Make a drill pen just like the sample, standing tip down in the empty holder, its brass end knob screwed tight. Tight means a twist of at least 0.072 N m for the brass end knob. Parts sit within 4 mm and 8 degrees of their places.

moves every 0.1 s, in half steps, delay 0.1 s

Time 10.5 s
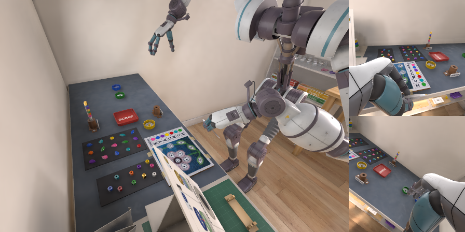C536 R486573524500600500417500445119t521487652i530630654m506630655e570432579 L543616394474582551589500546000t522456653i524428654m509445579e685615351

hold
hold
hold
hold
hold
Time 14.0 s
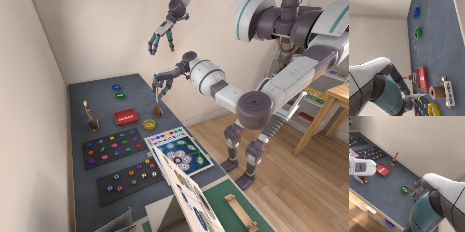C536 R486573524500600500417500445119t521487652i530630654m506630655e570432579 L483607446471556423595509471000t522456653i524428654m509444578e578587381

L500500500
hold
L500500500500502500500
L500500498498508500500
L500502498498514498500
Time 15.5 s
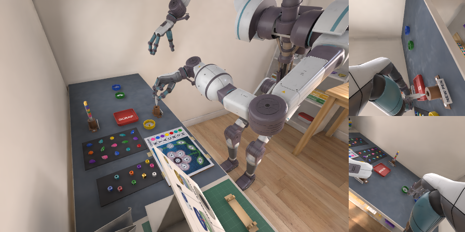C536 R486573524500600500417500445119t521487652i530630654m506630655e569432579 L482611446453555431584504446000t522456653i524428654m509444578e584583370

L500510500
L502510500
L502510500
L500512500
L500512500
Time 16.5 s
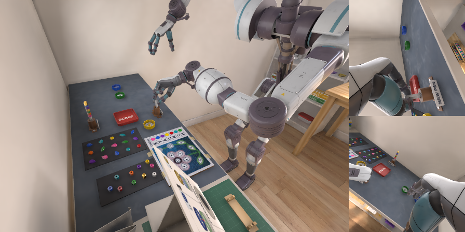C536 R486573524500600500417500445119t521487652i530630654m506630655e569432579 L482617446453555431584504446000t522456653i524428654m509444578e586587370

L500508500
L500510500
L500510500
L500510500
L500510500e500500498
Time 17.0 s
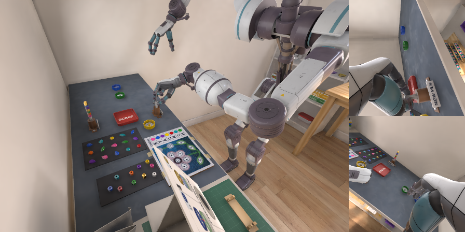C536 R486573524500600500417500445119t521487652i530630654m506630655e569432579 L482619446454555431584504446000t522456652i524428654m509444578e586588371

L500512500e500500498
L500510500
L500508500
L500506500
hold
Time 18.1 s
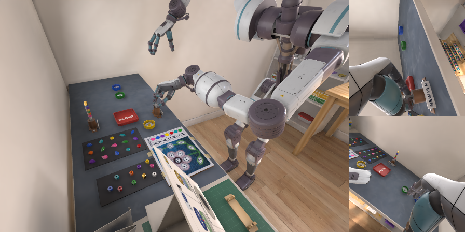C536 R486573524500600500417500445119t521487652i530630654m506630655e570432579 L482622446453555431584504446001t522457653i524427655m509444578e587589371

hold
Lt500501500i500499500
Lt500503500i499497500
Lt500507500i499494500m500502503
Li499494500m500501505
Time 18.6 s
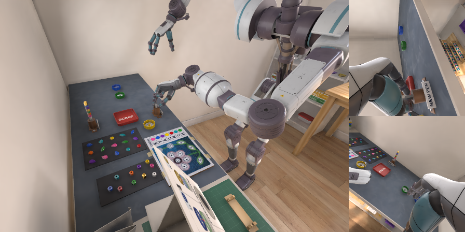C536 R486573524500600500417500445119t521487652i530630654m506630655e570432579 L482622446453555431584504446005t522459653i524424655m509444578e587589371

Lm500501510
hold
hold
L502498502m499500503
L509490513m499500503
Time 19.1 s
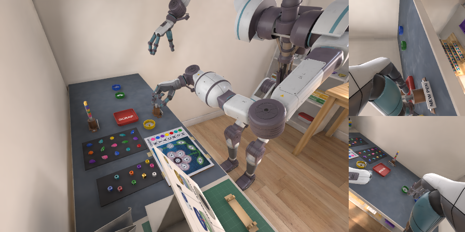C536 R486573524500600500417500445119t521487652i530630654m506630655e570432579 L482622446453555431584504446012t522465653i523419655m509446589e587589371

L516482523
L522470534m500500503
L526456536m500500502e481488515
L524432534e473476514
L518412529e471468512
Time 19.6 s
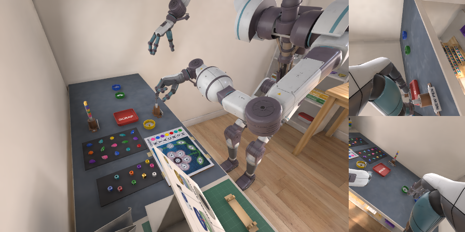C536 R486573524500600500417500445119t521487652i530630654m506630655e570432579 L487614453453555431584504446012t522465653i523419655m508446593e584588373

L514406523e469464512
L513412519e471466512
L511434515e477474510
L507456511
L502480504
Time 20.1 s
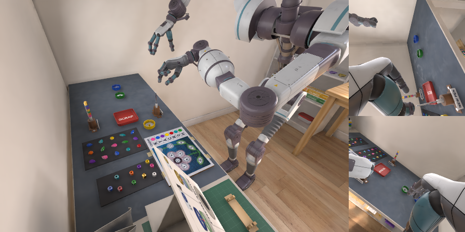C536 R486573524500600500417500445119t521487652i530630654m506630655e570432579 L491593459453555431584504446012t522465653i523419655m508446593e577580376

hold
L500500500
hold
Li500499500
Lt499506502i499493502
Lt499520503i498477502
Lt499534502i498464500
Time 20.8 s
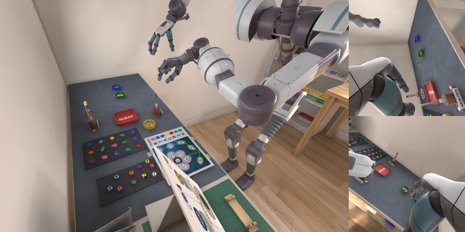C536 R486573524500600500417500445119t521487652i530630654m506630655e570432579 L491591459453555431584504446018t521468654i523414656m508446593e576579377

Lt501537498i500465497
Lt501529496i500475496
Lt500517496
Lt500508498
hold
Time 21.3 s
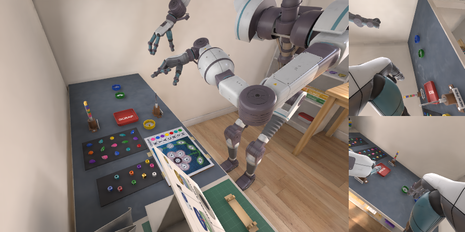C536 R486573524500600500417500445119t521487652i530630654m506630655e570432579 L491591459453555431584504446084t521512652i521371653m508446593e576579377

hold
L499498484504496500500t500493502i500501501
L498496466510490501500t500489502i500504502
L496496442516484501500t500487501i500508502
L495494425520480499500t500488500i500509501e533514464
L498494412524476500500t500490499i500510500e537514458
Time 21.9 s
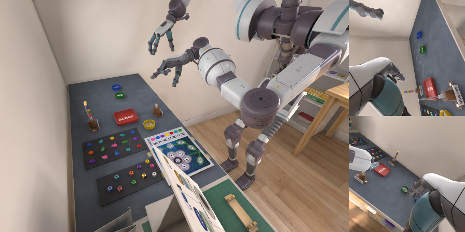C536 R486573524500600500417500445119t521487652i530630654m506630655e570432579 L491591452458560432588508452072t522503654i522376654m508446593e579581374

L498496406526474500500t500491500i500510500e543518459
L499500404526474500500t500491499i500510500e545520461
L497498404526474500500t500491495i500510500e543518465
L494506405526472500500t501489487i500510494e542520469
L492510405526472500500t502489482i501510488
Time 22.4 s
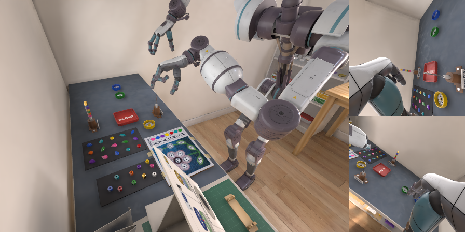C536 R486573524500600500417500445119t521487652i530630654m506630655e570432579 L491590428473576440596515477048t522487652i522393655m508446593e591586363

L492516405526474500500i502509484
L493520403526474500500t501494493i502509487
L493526401524474500500t500493498i502509493
L493532401524474500500t500490499i501510497e542518477
L493540401526472500500i501509499e542516479
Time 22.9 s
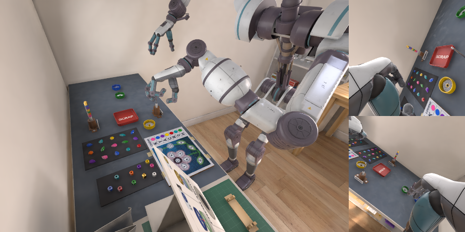C536 R486573524500600500417500445119t521487652i530630654m506630655e570432579 L489595403487589456598517505025t524473634i525410636m508446593e602592356

L491542399526472500500
L489546401526474500500t501497500i501505500
L489548401526474500500t500499500i500501500
L491550403526474500500t500503499i500503499m500500499
L491548403524474502500t500502500i500501500m501500500
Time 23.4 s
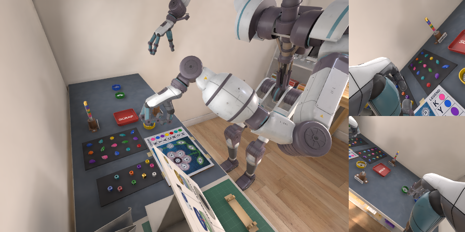C536 R486573524500600500417500445119t521487652i530630654m506630655e570432579 L487609375498598480593509536012t524465634i526420635m508446593e613598353

L490546409522476501500t500498500i500502500m501500500e519508493
L490542417520478501500t500496500m500500501
L492532437516484501500t500495500
L495522462510490501500t500499499i500502499m499500499
L497510482504494500500t500501500i500501500m500500499
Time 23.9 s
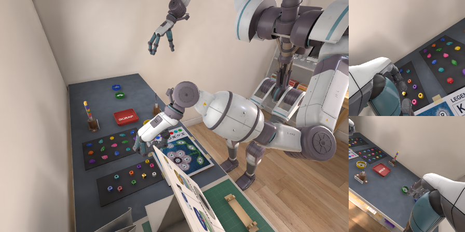C536 R486573524500600500417500445119t521487652i530630654m506630655e570432579 L485619356500600498585501553009t524463633i526422635m509446593e616599352

Li500500501
Lt500499500i500502500
Li500500501m500500501
L500502500t500498500i500499500
L500512498i500499500
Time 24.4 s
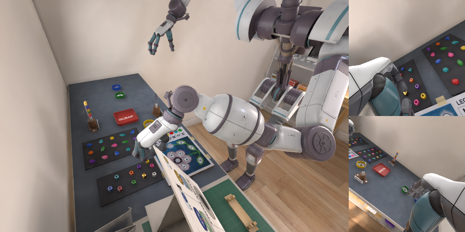C536 R486573524500600500417500445119t521487652i530630654m506630655e570432579 L484621353500600500584500555008t524462633i526423636m509446593e616599352

L498524498
L496540498
L496548500
L498548500
L500540500
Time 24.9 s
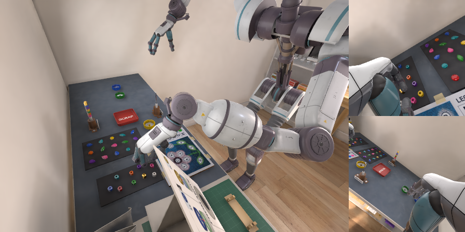C536 R486573524500600500417500445119t521487652i530630654m506630655e570432579 L484629353500600500584500555007t524462633i526422635m509446593e618603354

L500528500
L500520500
L500512500
hold
hold
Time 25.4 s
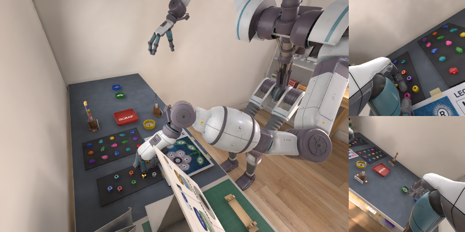C536 R486573524500600500417500445119t521487652i530630654m506630655e570432579 L484635353500600500584500555007t524462633i526422635m509446593e618604356

Lt500498500i500502500
Lt500495500i500505500
hold
Lt500496500i501505500
Lt500497500i501505500
Lt500497500i501505500
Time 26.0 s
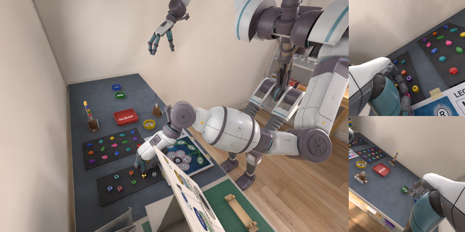C536 R486573524500600500417500445119t521487652i530630654m506630655e570432579 L484635353500600500584500555000t524457633i527428636m509446593e618605356

Lt500501500i500501500
Lt500498498i500503498m500500499
Lt501495497i501505497m500501496
Lt501493496i501506496
L500498500m500500496
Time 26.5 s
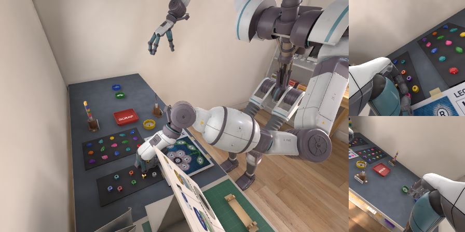C536 R486573524500600500417500445119t521487652i530630654m506630655e570432579 L484635353500600500584500555000t524457633i527429636m509446591e618605356

L500484500t501492496i501507496m500500496e499490492
L500464502t501492497m500500496e495484488
L499442514500502500500m500500496e489480489
L500428532500506500500
L498430558500510500500m500500496
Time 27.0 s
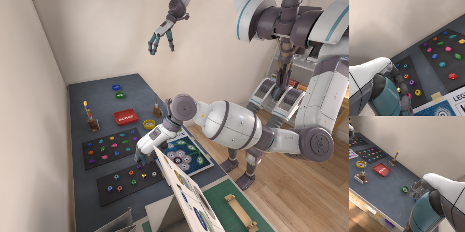C536 R486573524500600500417500445119t521487652i530630654m506630655e570432579 L483627355499600500584501554000t524457634i527429636m509446585e617602354

L497446580500514500500
L494458594500516498500m500500497
L495462598500516498500m500499498
L497464598500516498500e471494518
L497466598502518500500m500498498e471494518
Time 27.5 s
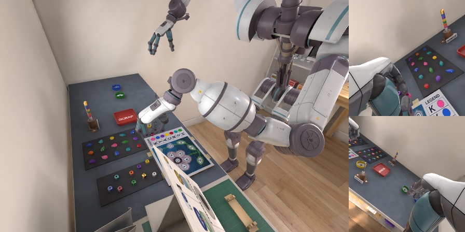C536 R486573524500600500417500445119t521487652i530630654m506630655e570432579 L483612380500600499591501541000t524457634i527429636m509445580e609600358

L497466598502518500500e466494522
L497466598500516498500e462494525
L495464600500516498500e460492529
L495468600502518500500e460492531
L497472600502518500500
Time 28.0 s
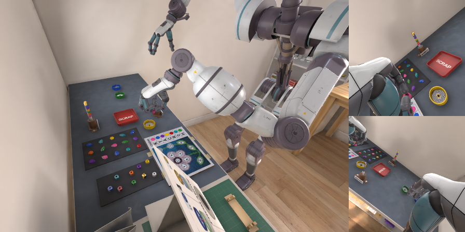C536 R486573524500600500417500445119t521487652i530630654m506630655e570432579 L482603407499600500597501526000t524457634i527429636m509444579e600598365

L499474600500516500500
L497478600500516500500
L497486602500518498500
L496494594502516498500
L494498582502514500500
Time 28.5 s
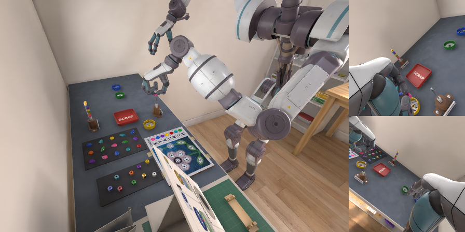C536 R486573524500600500417500445119t521487652i530630654m506630655e570432579 L481599431500600499599500512000t524457634i527429636m509444579e592597373

L498504562500510500500e482498525
L499504542500506500500e489496515
L499500520
L500502506
hold
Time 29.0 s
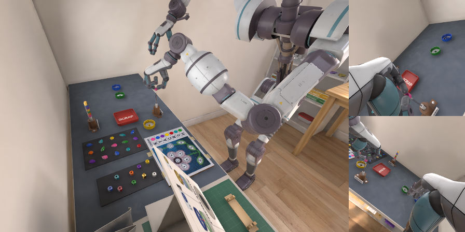C536 R486573524500600500417500445119t521487652i530630654m506630655e569432579 L481599443500600499600500506000t524457634i527429636m509444579e587597380

hold
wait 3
L498502498
L498506498
hold
L500506500
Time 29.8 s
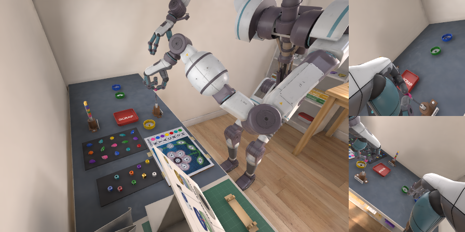C536 R486573524500600500417500445119t521487652i530630654m506630655e569432579 L481600443500600500600500506000t524457634i527429636m509444579e587597380

hold
L500506502
L500506502
L500508500
L500508498
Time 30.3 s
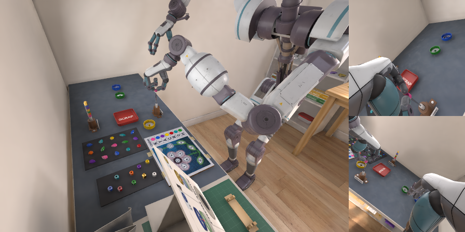C536 R486573524500600500417500445119t521487652i530630654m506630655e569432579 L481601443500600500600500506000t524457634i527429636m509444579e588598380

L500508498
L500510500
L500510500
L500512500
L498510500
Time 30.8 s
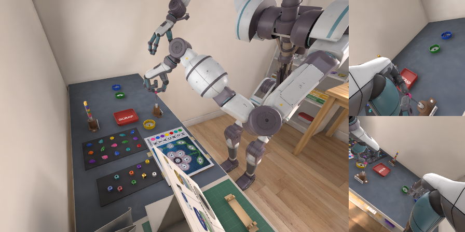C536 R486573524500600500417500445119t521487652i530630654m506630655e569432579 L481604443500600500600500506000t524457634i527429636m509444579e589599380

L498512500
L500512500
L502512500
L500512502
L500512502
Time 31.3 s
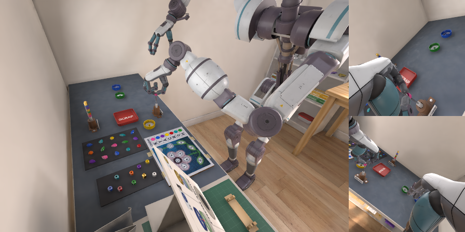C536 R486573524500600500417500445119t521487652i530630654m506630655e569432579 L480607443500600500600500506000t524457634i527429636m509444579e590601380

L500512502
L500510500
L500510500
L500512500
L500512500
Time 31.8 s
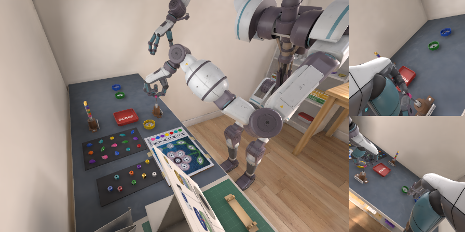C536 R486573524500600500417500445119t521487652i530630654m506630655e569432579 L480610443500600500600500506000t524457634i527429636m509444579e591602381

L500512500
L500510500
L500512500
L500512500
L500512500
